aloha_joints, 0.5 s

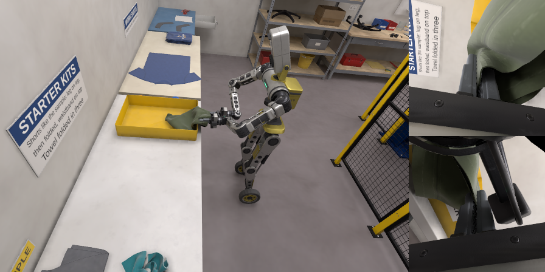R joints 49 20 -111 99 -46 -94 22, 454 -37 923, 100 3 0, 0 1 100, 3. L joints 57 21 -109 91 -33 -85 26, 534 66 927, 100 4 -7, -7 0 -100, 4. Torso joints 487. Base. Camera 645 1373 2010, -8 -72 -68, -99 2 11
[0.995, 0.359, -1.900, 1.591, -0.583, -1.486, 0.448, 0.03, 0.850, 0.342, -1.930, 1.720, -0.799, -1.642, 0.378, 0.03, 0.487, 0.000, 0.000, 0.000]

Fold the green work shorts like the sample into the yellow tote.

[0.995, 0.368, -1.909, 1.624, -0.586, -1.513, 0.441, 0.04, 0.864, 0.369, -1.931, 1.767, -0.805, -1.639, 0.367, 0.02, 0.487, 0.000, 0.000, 0.000]
